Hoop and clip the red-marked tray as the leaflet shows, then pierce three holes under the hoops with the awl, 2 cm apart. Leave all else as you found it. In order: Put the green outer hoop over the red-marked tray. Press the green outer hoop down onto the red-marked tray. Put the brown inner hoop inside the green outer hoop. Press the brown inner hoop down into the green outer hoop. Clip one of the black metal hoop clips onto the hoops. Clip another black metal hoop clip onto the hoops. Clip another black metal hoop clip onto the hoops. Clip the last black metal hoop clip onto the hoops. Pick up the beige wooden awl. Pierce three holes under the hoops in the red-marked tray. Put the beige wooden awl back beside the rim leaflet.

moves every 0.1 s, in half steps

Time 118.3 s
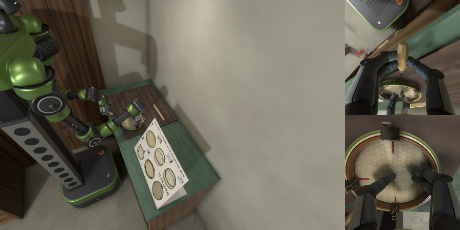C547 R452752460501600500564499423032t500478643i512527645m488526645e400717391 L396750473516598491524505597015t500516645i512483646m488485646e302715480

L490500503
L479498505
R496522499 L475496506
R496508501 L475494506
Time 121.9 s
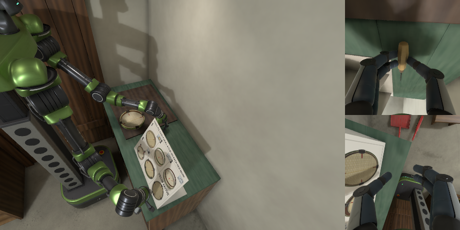C547 R487736306501600500435501424045t500468646i512531647m488531647e414709347 L504752435507596474589506546015t500516645i512484646m488485646e400687459

R530492428500522500500 L495530502499500497500
R517494459498514499500 L497516503
L497510503
hold
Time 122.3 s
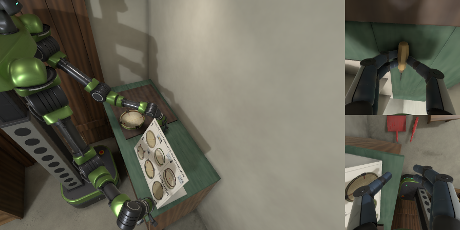C547 R491735297500600500428500431045t500468646i512531647m488531647e419705342 L504755435508596474589505545015t500516645i512484646m488485646e400687459

hold
hold
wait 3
R499498504
hold
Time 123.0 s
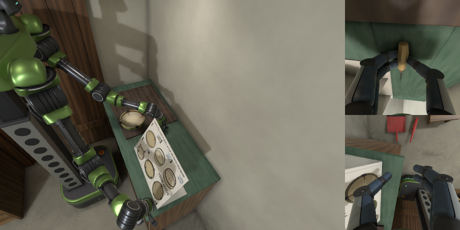C547 R491736297500600500428500431045t500468646i512531647m488531647e418705342 L504755435508596473589505545015t500516645i512484646m488485646e400686459

hold
hold
R497498501 Lt500476489i500521491m500521491
Lt500492497i500508497m500508497
L497504501t500501500i500499500m500499500
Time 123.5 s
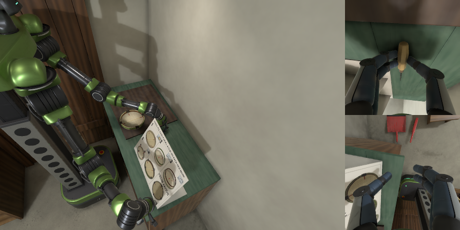C547 R491736297500600500428500431045t500468646i512531647m488531647e418705342 L504755435508596473589505545016t500517645i512483646m488484646e400686459

Lt500502500i500498500m500498500
Lt500503500i500497500m500497500
Lt500503500i500496501m500496500
Lt500509500i500490501m500490500
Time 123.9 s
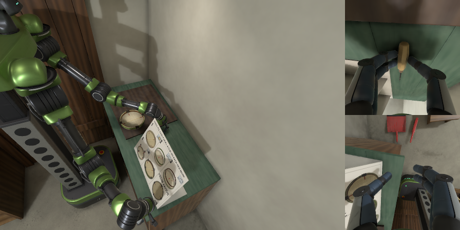C547 R491736297500600500428500431045t500468646i512531647m488531647e418705342 L504755435508596474589505545022t500520645i512481645m488481646e400686459

Lt500511500i500488501m500492500
Lt500511500i500487501
Lt500508501i500489502
Li500492502
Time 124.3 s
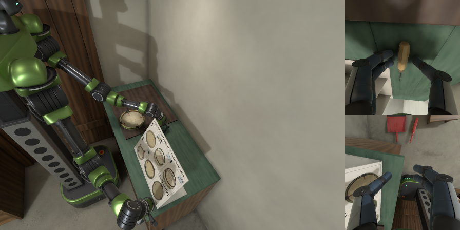C547 R491736297500600500428500431045t500468646i512531647m488531647e418705342 L504755435508596474589505545041t500530645i512471646m488474646e400686459

Lt500499500i500500501m500502500
Lt500487497i500509498m500510498
L493496502t500477492i500518495m500517495
L493482502t500474490i500522494m500519494
L492456504t500508503i500497502m500492502
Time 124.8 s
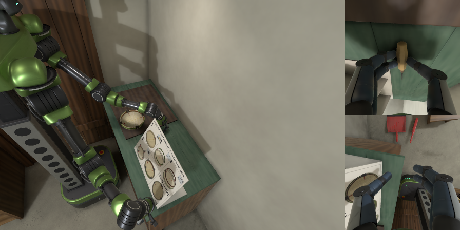C547 R491736297500600500428500431045t500468646i512531647m488531647e418705342 L504755435508596474589505546016t500515641i512481644m488484644e400687459

L488434504t500516505i500490503m500486503
L465428509499500496500t500520505i500487503m500482503
L443432516497500490500t500509502i500494501m500492501
L420442522498500489500t500505500i500495500m500495500
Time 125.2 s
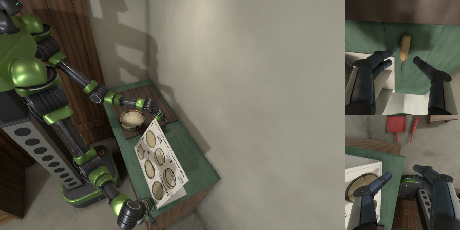C547 R491736297500600500428500431045t500468646i512531647m488531647e418705342 L500744436510596473589503546046t500533646i512470647m488469647e393694460

L409442527497500486500t500502500i500496500m500497500
L403444527497500486500t500503500i500495500m500496500
L403446527497500486500t500503500
L404446525497500486500t500505500i500495500m500495500
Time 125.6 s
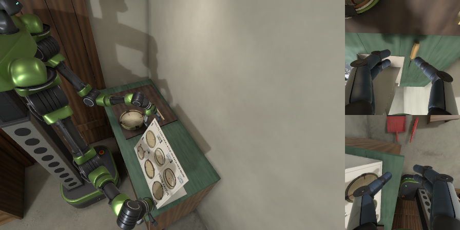C547 R491735297500600500428500431045t500468646i512531647m488531647e418705342 L486735440519594472589496546052t500535646i512466647m488466647e377706464

L408450524497502486500
L432464518
hold
L486492503
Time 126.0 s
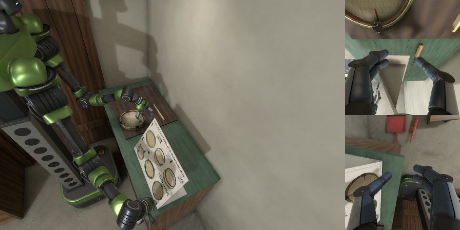C547 R491735297500600500428500431045t500468646i512531647m488531647e418705342 L474729443525592470589491545059t500539646i512463647m488463647e366712467

hold
hold
hold
hold
hold
